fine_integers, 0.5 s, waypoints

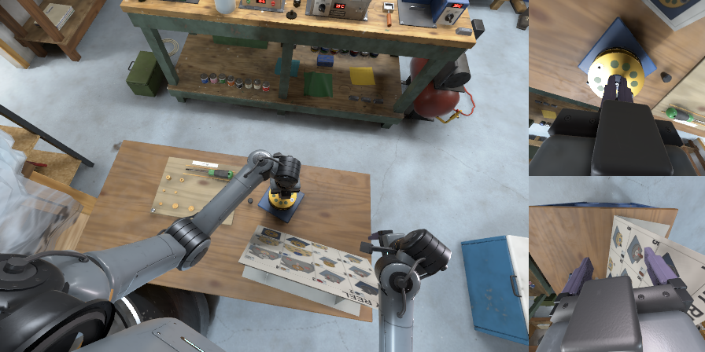R 401 -245 198, 0 0 -100, -86 -51 0, 94. L 475 92 94, 1 -1 -100, -53 85 -1, 8. Base. Camera 210 27 912, 33 18 -93, 47 -88 0
40136,-24544,19837,-27341,15470,15,9400,47463,9199,9432,-8629,30169,-187,787,0,0,0

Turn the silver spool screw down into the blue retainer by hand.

40113,-24538,19831,-27342,15469,17,9400,47465,9197,9432,-8657,30168,-182,2287,3,-5,-1
